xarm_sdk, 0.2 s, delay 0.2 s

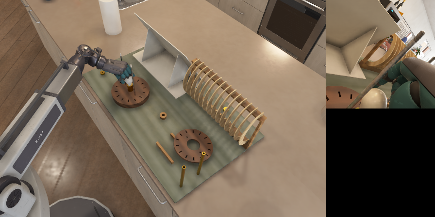R 680 279 1050, 30 -28 -91, 68 -61 41, 17, tips -2 20 122, 31 69 123, 6 36 84, -9 31 76, -18 32 67. Base. Camera 335 -505 1918, 35 49 -80, 82 -58 0
arm.set_servo_cartesian([679.8, 279.4, 1050.3, 155.8, 0.5, 47.5])
arm.set_gripper_position(158)
arm.move_thumb(-2.2, 19.9, 122.3)
arm.move_index(31.2, 68.9, 123.5)
arm.move_middle(5.8, 35.6, 83.5)
arm.move_ring(-8.6, 31.2, 76.4)
arm.move_little(-17.9, 32.5, 66.7)
base.move(0.0, 0.0, 0.0)

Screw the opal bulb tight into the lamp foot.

arm.set_servo_cartesian([680.1, 279.5, 1050.3, 155.8, 0.5, 47.5])
arm.set_gripper_position(102)
arm.move_thumb(-5.2, 24.9, 122.3)
arm.move_index(34.2, 64.0, 123.2)
arm.move_middle(6.3, 35.6, 83.1)
arm.move_ring(-8.6, 31.3, 76.0)
arm.move_little(-17.8, 32.1, 66.4)
base.move(-0.2, 0.0, 0.0)
